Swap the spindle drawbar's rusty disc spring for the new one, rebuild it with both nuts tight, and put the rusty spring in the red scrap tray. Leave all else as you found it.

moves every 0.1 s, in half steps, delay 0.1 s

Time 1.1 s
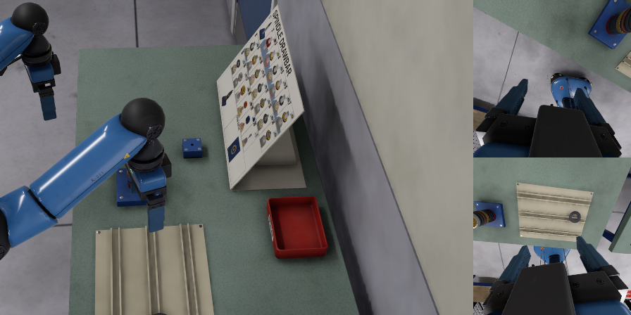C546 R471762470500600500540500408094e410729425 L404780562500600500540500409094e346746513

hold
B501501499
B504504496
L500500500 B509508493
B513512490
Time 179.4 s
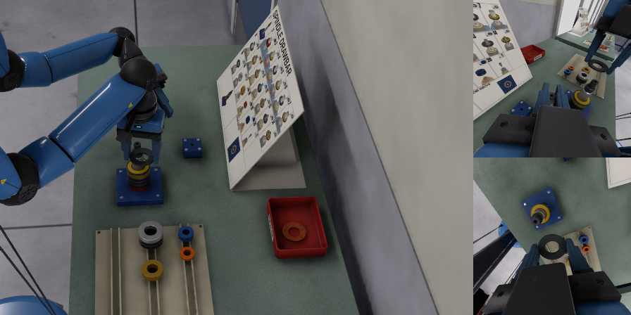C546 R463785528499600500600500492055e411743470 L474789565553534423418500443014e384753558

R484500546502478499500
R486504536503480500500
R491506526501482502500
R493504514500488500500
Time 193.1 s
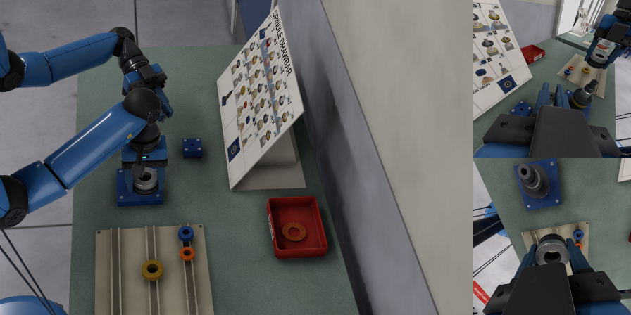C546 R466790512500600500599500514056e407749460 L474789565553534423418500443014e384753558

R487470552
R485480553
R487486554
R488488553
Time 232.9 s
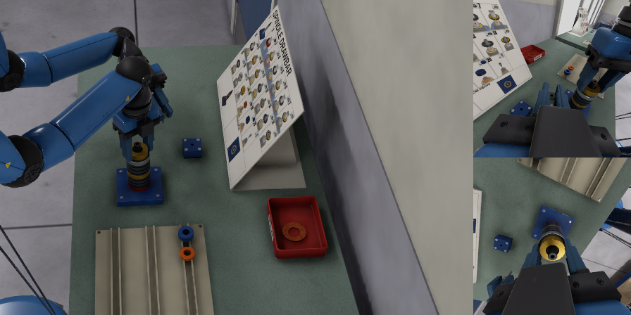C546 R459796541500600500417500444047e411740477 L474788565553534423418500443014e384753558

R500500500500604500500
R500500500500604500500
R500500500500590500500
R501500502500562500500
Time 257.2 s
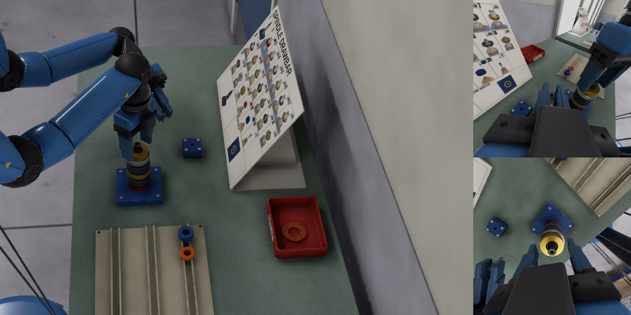C546 R459792541500600500448500415060e411740477 L474789565553534423418500443014e384753558

R500476497500478500500
R500480500500476500500
R500486500500476500500
R502492499500474500500
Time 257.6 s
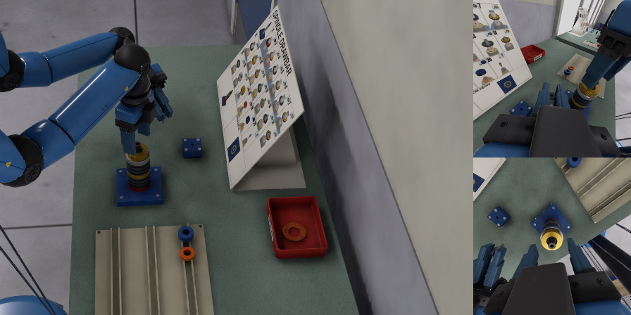C546 R459787541500600500462500408060e411740477 L474789565553534423418500443014e384753558

R503496497500474500500
R505498493500472500500
R506500489500470500500
R510502481500470500500
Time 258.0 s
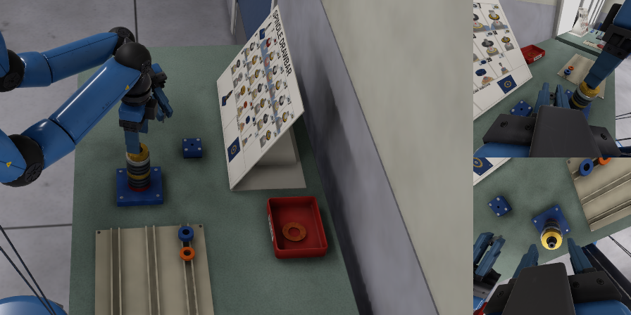C546 R459786540500600500484500401060e411740477 L474789565553534423418500443014e384753558

R513502475500468500500
R516500470500466500500
R519500467500466500500
R521502466500466500500
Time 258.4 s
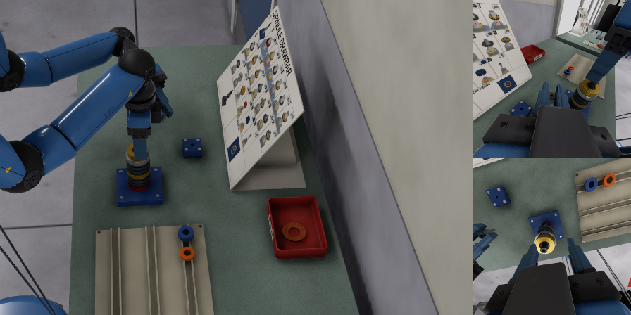C546 R462786535500600501509501400060e412741474 L474789565553534423418500443014e384753558

R522502465500466500500
R522502465500464500500
R523502466500462500500
R524506463500462500500
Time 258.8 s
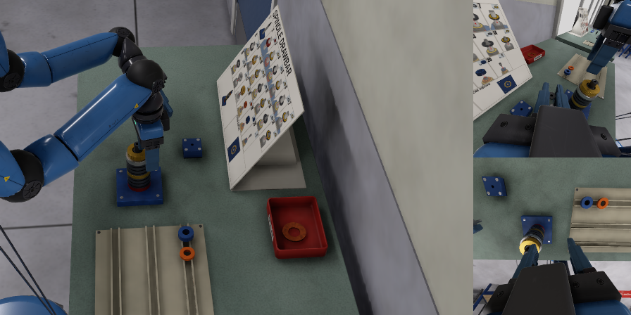C546 R467787527500600501535501406060e413743470 L474789565553534423418500443014e384753558

R527512458499464498500
R529518454499464498500
R529522451500462500495
R530526450500462500500
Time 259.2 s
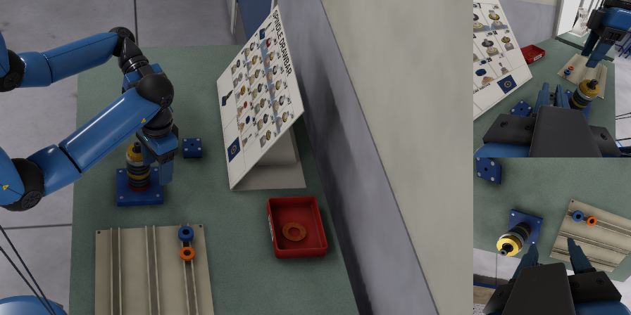C546 R473789517500600501560500420060e414744465 L474789565553534423418500443014e384753558

R532528451500464500500
R531530454499466498505
R531530454499466498490
R528530457500466500492
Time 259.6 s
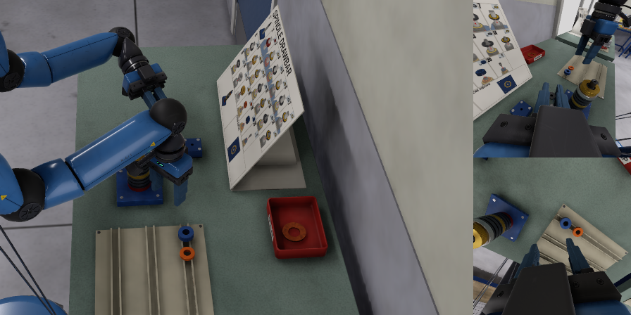C546 R480796506500600501580501440055e415745461 L474789565553534423418500443014e384753558

R527530461500468500500
R524530463499470498500
R520530469499470498500
R516530473500472500500
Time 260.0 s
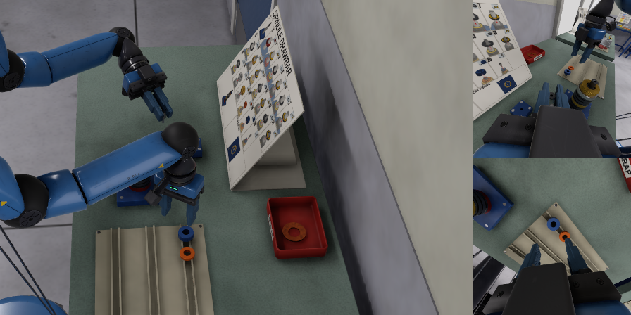C546 R486803497500600500593501462047e417745457 L474789565553534423418500443014e384753558

R514528477500474500500
R510526484500474500500
R508524485500474500500
R505524488500476500500
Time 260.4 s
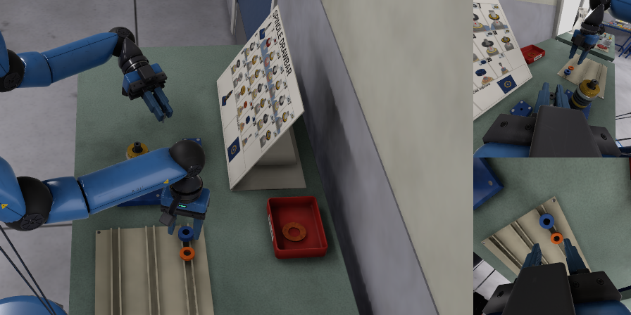C546 R489809492499600500598501483047e419745456 L474789565553534423418500443014e384753558

R505524490500478497500
R503522492500478497500
R502522493500480500500
R502522496500480500500
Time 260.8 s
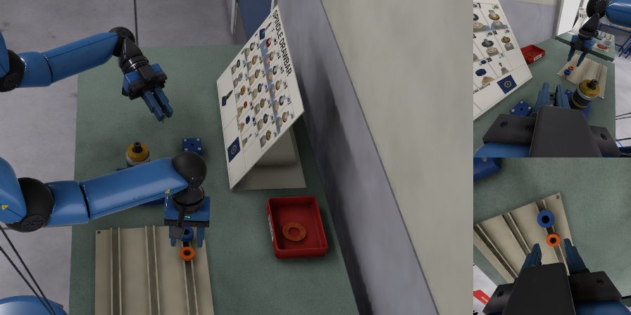C546 R490815490500600500600500501047e419745455 L474789565553534423418500443014e384753558

R502524496500480500500
R502524499
R500522500
R500516500
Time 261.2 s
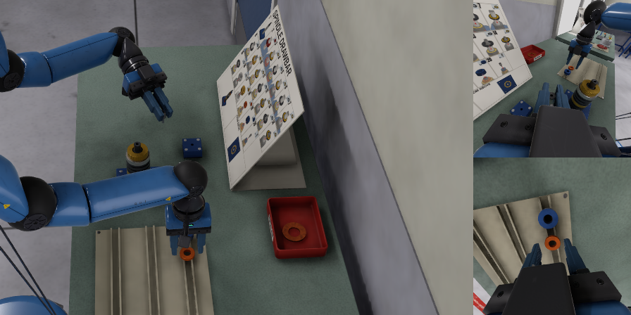C546 R491820489499600500599501513047e421744455 L474789565553534423418500443014e384753558

R499512498
R499510498
R500508500
hold
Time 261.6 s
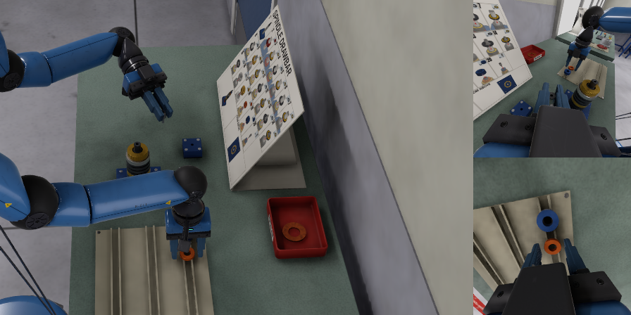C546 R491823489500600500599500513047e421744456 L474789565553534423418500443014e384753558

hold
hold
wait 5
R499500498500498500460
R499500498500498500460
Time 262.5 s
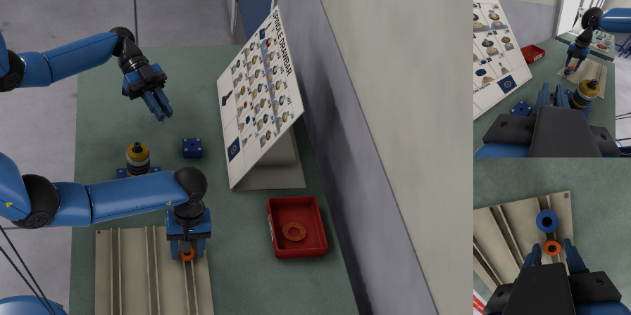C546 R491824489500600500599500513047e422743456 L474789565553534423418500443014e384753558

R500498500500500500460
R500498500500500500460
hold
hold
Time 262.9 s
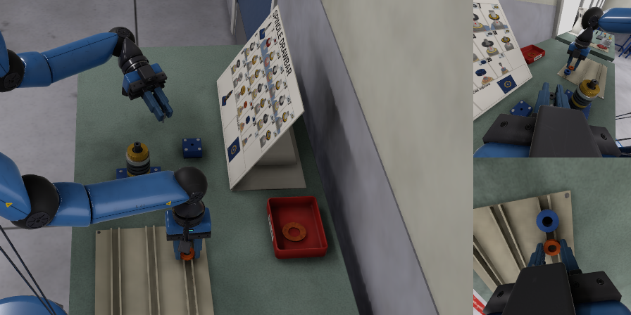C546 R491824489500600500599500514032e422743456 L474789565553534423418500443014e384753558

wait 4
R500496500
R500488500
R500472500
R498456501
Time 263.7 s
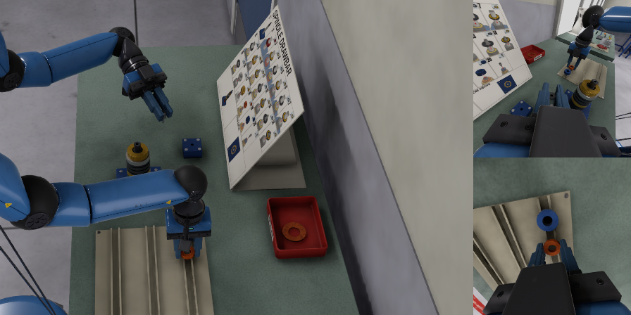C546 R491823489500600500599500514032e421744456 L474789565553534423418500443014e384753558

R497450503
R495450507
R491448514
R486446523
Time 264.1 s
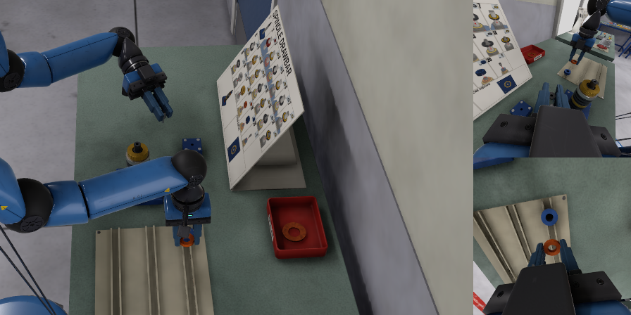C546 R490811490500600500599500514032e419745455 L474788565553534423418500443014e384753558

R478444538
R468440549
R459440563
R454446572
